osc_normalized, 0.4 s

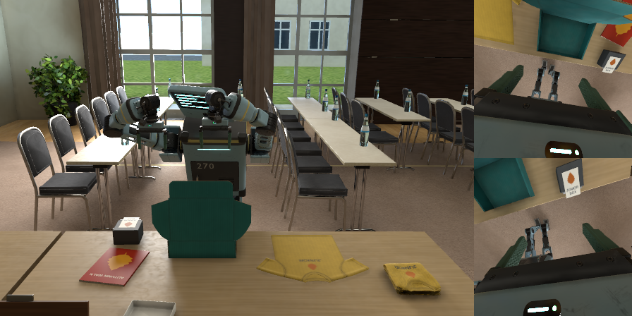R 391 -270 434, 0 0 -100, 0 -100 0, 110. L 497 37 473, 0 0 -100, 0 -100 0, 110. Base. Camera 2246 185 941, -96 -3 -29, -3 100 1

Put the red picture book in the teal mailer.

[0.000, 0.000, 0.000, 0.000, 0.000, 0.000, -1.00, 0.000, 0.000, 0.000, 0.000, 0.000, 0.000, -1.00, 0.249, -0.377, 0.034]
